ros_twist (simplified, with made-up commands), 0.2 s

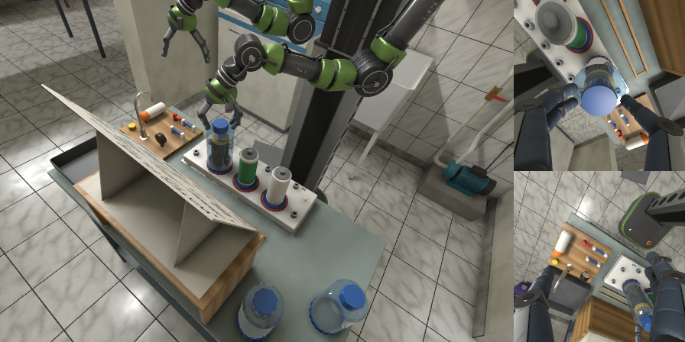R 319 -420 304, 0 0 -100, -61 79 0, 126, tips 0 -75 145, 12 74 146, -12 74 146. L 443 -143 231, 0 -1 -100, 81 -58 0, 61, tips 0 39 145, 12 -39 146, -12 -39 146. Base. Camera 906 275 750, -57 -32 -76, -60 79 12

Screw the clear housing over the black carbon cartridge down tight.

right_twist: {linear: {x: 0.000, y: 0.000, z: 0.000}, angular: {x: 0.00, y: 0.00, z: 0.00}}
right_gripper: {position: 0.126}
right_thumb: {thumb_x: 0.000, thumb_y: 0.000, thumb_z: 0.000}
right_index: {index_x: 0.000, index_y: 0.000, index_z: 0.000}
right_middle: {middle_x: 0.000, middle_y: 0.000, middle_z: 0.000}
left_twist: {linear: {x: -0.005, y: 0.003, z: -0.001}, angular: {x: 0.00, y: 0.00, z: 0.91}}
left_gripper: {position: 0.061}
left_thumb: {thumb_x: 0.000, thumb_y: 0.000, thumb_z: 0.000}
left_index: {index_x: 0.000, index_y: 0.000, index_z: 0.000}
left_middle: {middle_x: 0.000, middle_y: 0.000, middle_z: 0.000}
cmd_vel: {linear: {x: 0.000, y: 0.000}, angular: {z: 0.00}}
